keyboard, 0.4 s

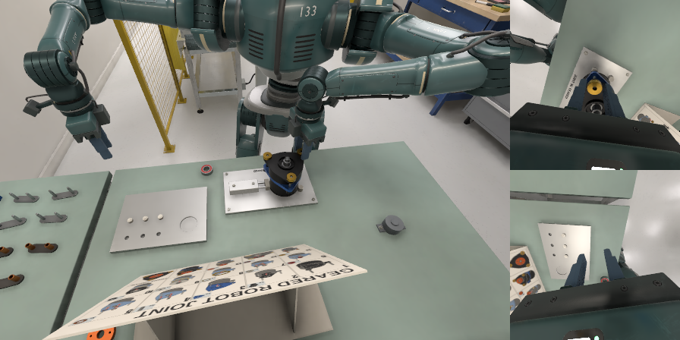R -387 413 428, -1 100 -1, -40 1 92, 33. L 131 478 481, 1 100 0, 36 -1 -93, 31. Base. Camera 605, -1 76 65, 100 1 0

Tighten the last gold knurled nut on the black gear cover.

L> q47
